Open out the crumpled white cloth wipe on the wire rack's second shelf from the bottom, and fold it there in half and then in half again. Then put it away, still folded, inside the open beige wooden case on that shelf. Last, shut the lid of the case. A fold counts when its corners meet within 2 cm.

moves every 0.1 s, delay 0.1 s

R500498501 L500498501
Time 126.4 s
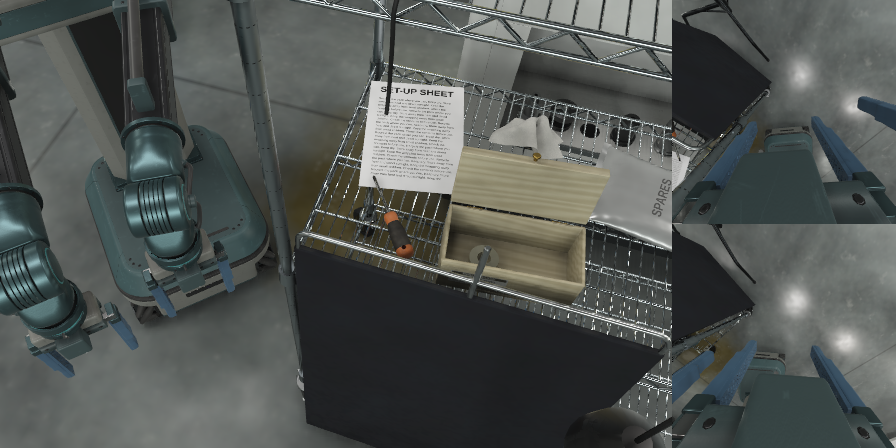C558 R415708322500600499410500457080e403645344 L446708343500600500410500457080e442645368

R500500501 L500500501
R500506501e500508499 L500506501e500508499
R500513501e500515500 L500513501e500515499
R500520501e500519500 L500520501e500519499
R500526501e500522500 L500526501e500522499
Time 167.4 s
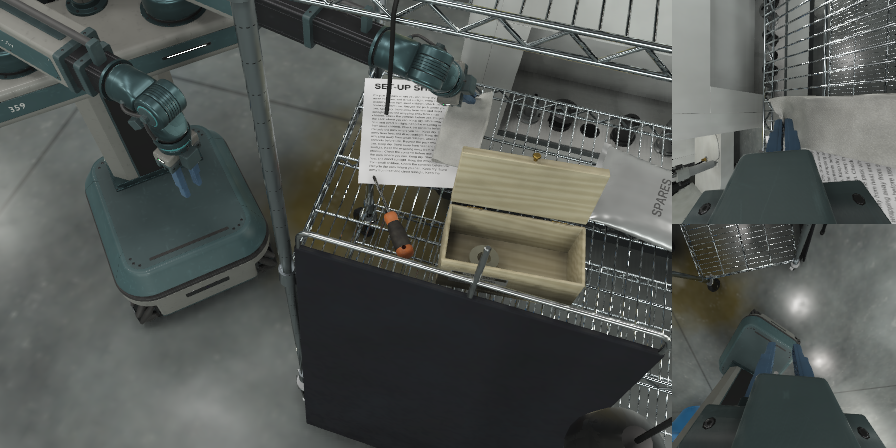C558 R425754427500600500443500418024e404691440 L569738470550574545484559421002e517691456

L489490468503500496500
L488504465498500502500
L487515466493500508500
L488521467490500511500
L491518474491500510500
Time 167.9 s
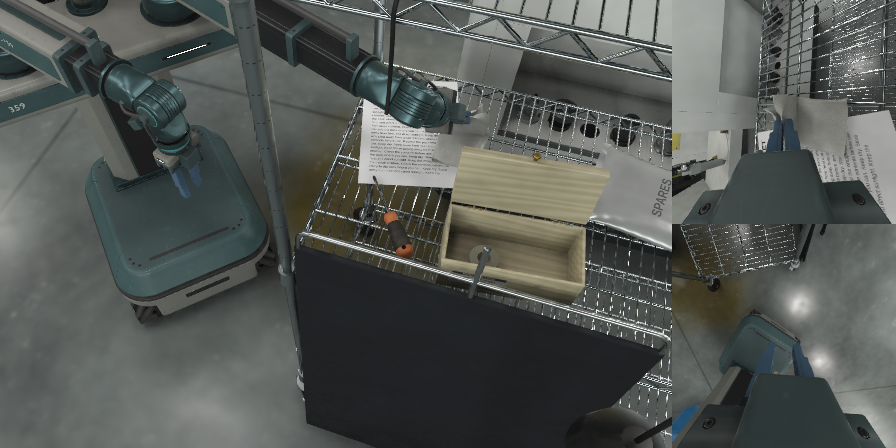C558 R425754427500600500443500418024e404691440 L563736452553571547487561422002e511691439

L493512483494500508500
L495506492496500504500
L498501498
hold
hold
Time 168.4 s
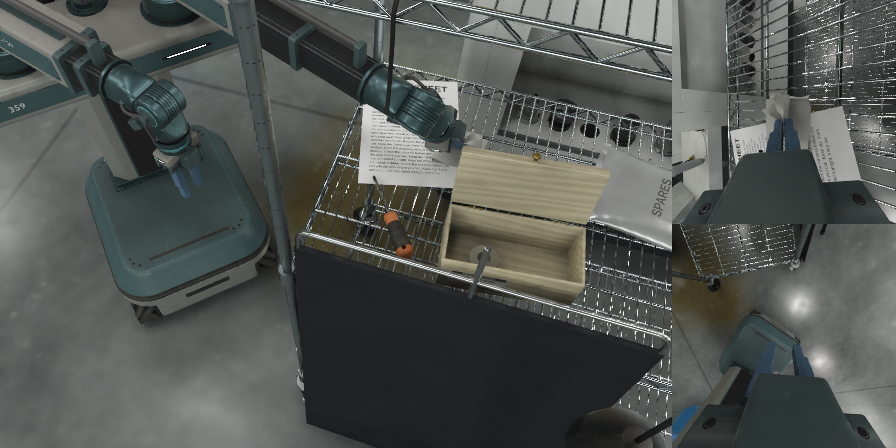C558 R425754427500600500443500418024e404691440 L560742443544581539480551416002e514691436

hold
L499504500497500504500
L499511499493500508500
L499515499490500511500
L499516499488500513500
L499513499489500512500
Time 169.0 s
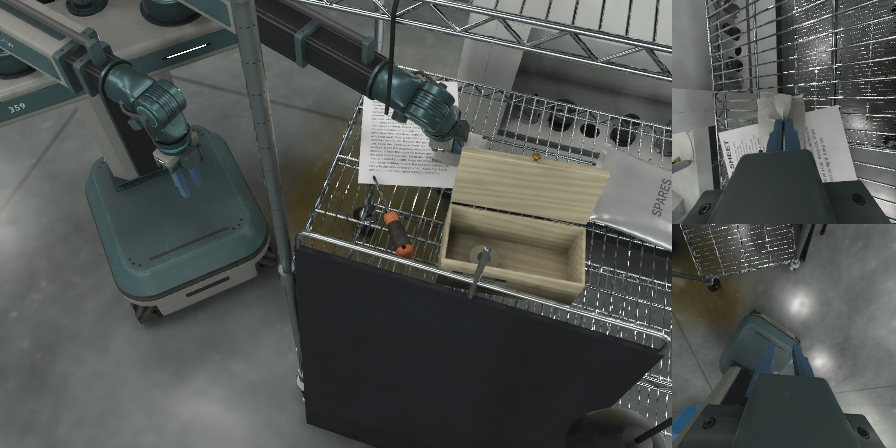C558 R425754427500600500443500418024e404691440 L560747443535588531475541412002e519691439

L499507500493500509500
L499502501496500504500
L499499501
hold
hold
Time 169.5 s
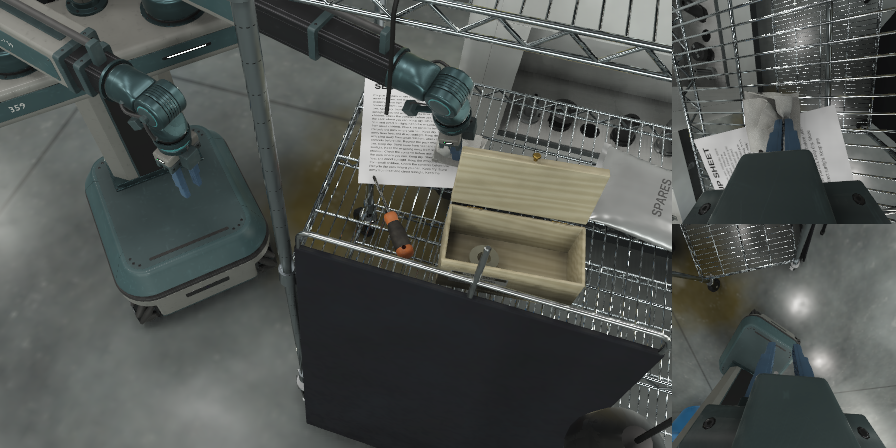C558 R425754427500600500443500418024e404691440 L560751443523595520471527408002e526691445

hold
hold
L499498500500500500528
hold
hold
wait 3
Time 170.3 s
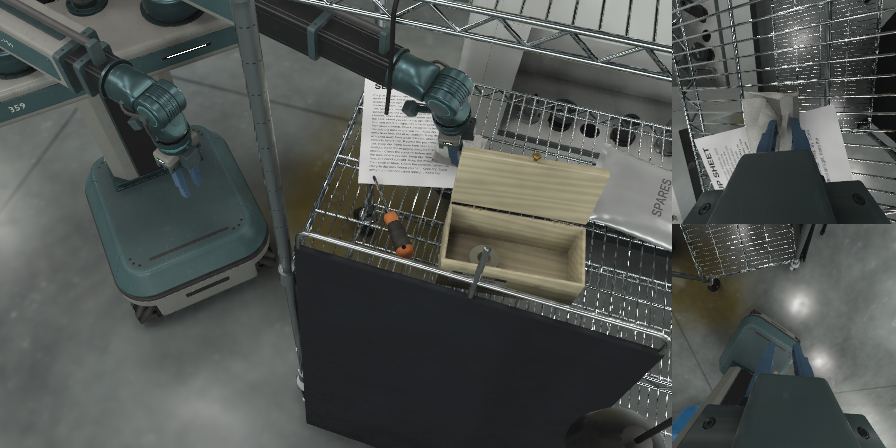C558 R425754427500600500443500418024e404691440 L560751443523595521471527408027e525691444

hold
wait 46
R499498500
R499494500e500495500 L499493501e500495500
R499485501e500487501 L499485501e500487500
R499479501e500480501 L499478501e501480500
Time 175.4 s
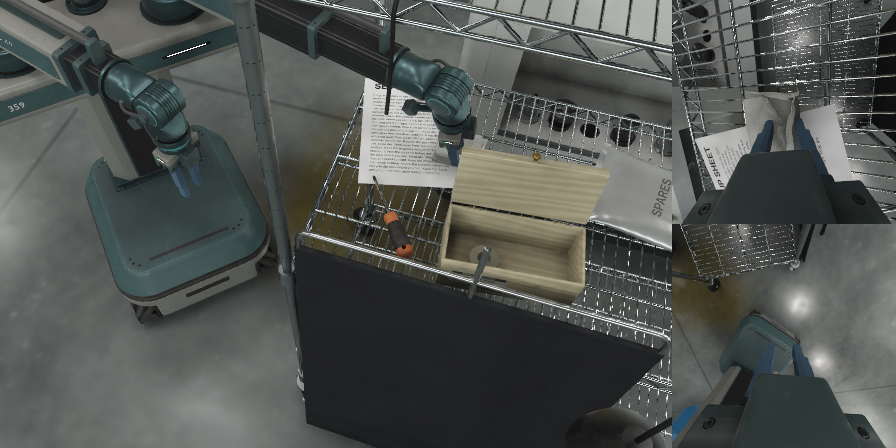C558 R425753427500600500443500418024e404691440 L560750443523595521471527408030e525691444

R499479501e500480500 L499478500e501480500
R499484500e500485500 L499484500e500485500
L499492500
hold
hold
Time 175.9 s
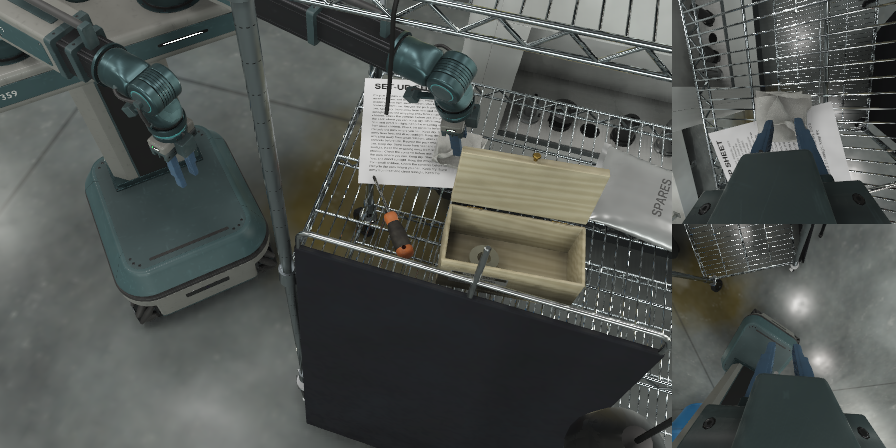C558 R425745427500600500443500418024e404682440 L560742443523595521471527408030e526682444

hold
L499498501499500501470
L499501505497500504500
L498503510494500507500
L498505515490501511500
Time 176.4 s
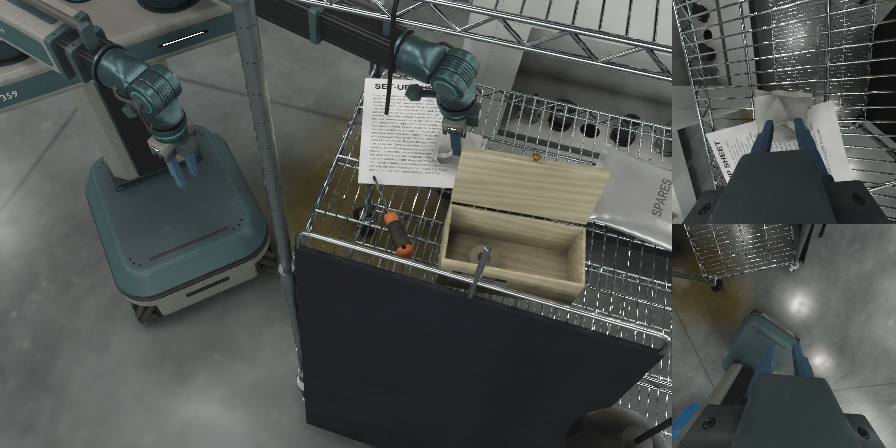C558 R425745427500600500443500418024e404683440 L560743444519597518470523407030e527683446

L498504518488501513500
L498502516489500512500
L498499511492500509500
hold
L499498502
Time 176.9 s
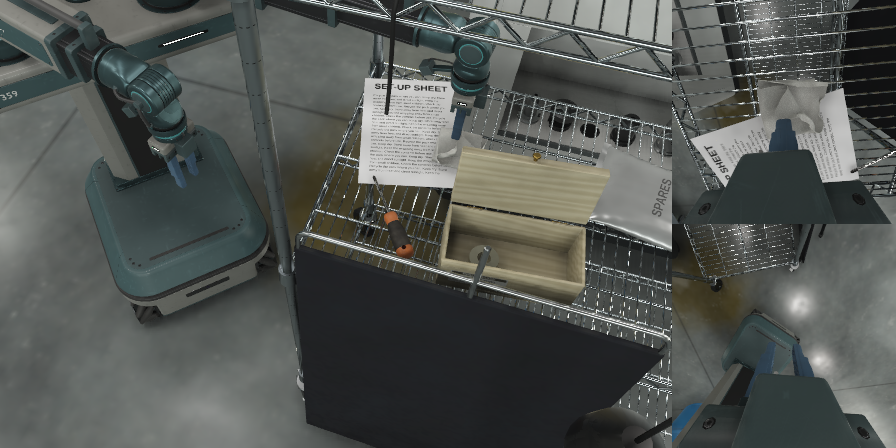C558 R425745427500600500443500418024e404683440 L560746451500600500467500406000e537683462

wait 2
L499499500
R499504501e500505501 L499503500e500505500
R499511501e500512501 L499510500e500512500
R499514500e500515500 L499514500e500515500
R499511500e500512500 L499510500e500512501
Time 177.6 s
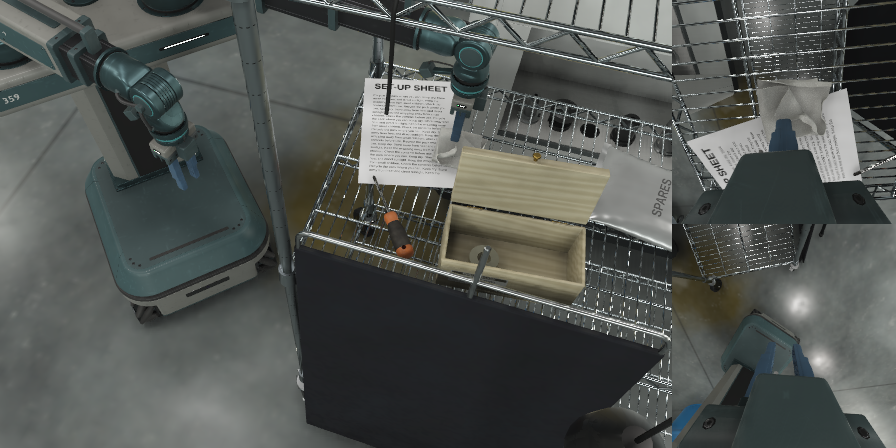C558 R425749427500600500443500418024e404685440 L560749451500600500467500406000e537685463

L499503500
hold
hold
hold
L500499496
L501499491499500500500
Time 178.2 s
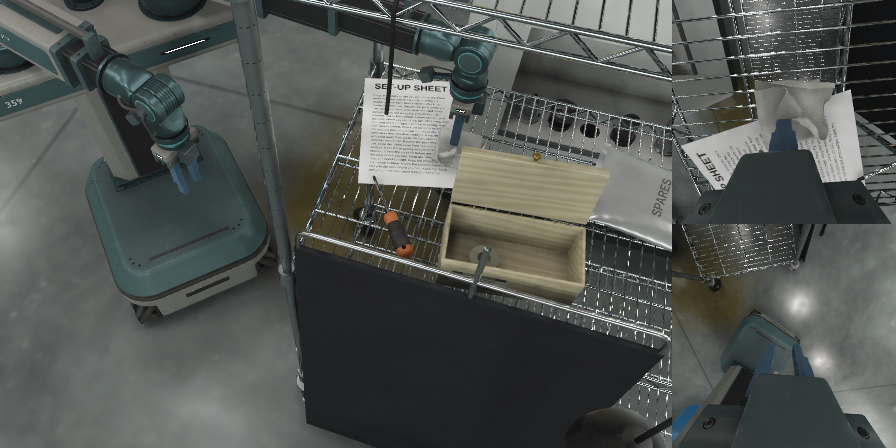C558 R425751427500600500443500418024e404688440 L560751451500600500467500406000e537688462

L504499487
L506499485
L508499483499500499500
L510498483497500498500
L510498483492500496500
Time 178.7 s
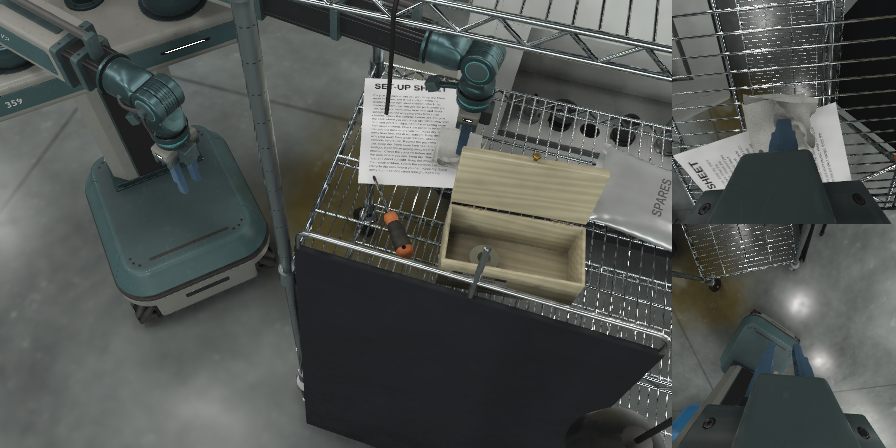C558 R425751427500600500443500418024e404688440 L563751444500600499467499406000e540688456

L510496482487500494500
L508493483484500493500
L507490485484500492500
L505490490487500493500
L503491493490500495500
